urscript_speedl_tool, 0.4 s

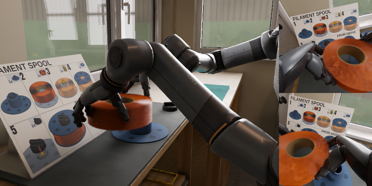R -27 223 825, -21 90 -39, -88 0 47, 96, tips 17 -13 122, 29 105 124, 6 107 125, -18 107 121. L -93 220 661, 13 90 42, 96 -1 -28, 96, tips 18 11 122, 28 -100 125, 6 -107 125, -18 -107 121. Camera 361, 0 23 97, 100 1 0

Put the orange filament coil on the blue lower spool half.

speedl(in_tool([-0.090, 0.009, -0.058, 0.00, 0.00, 0.00]), a=5) # right
rq_move(22) # right
set_thumb([0.001, -0.003, 0.000]) # right
set_index([0.000, 0.000, 0.000]) # right
set_middle([0.000, 0.000, 0.000]) # right
set_ring([0.000, 0.000, 0.000]) # right
speedl(in_tool([0.104, 0.010, 0.041, 0.00, 0.00, 0.00]), a=5) # left
rq_move(35) # left
set_thumb([0.000, 0.000, 0.000]) # left
set_index([0.000, 0.000, 0.000]) # left
set_middle([0.000, 0.000, 0.000]) # left
set_ring([0.000, 0.000, 0.000]) # left
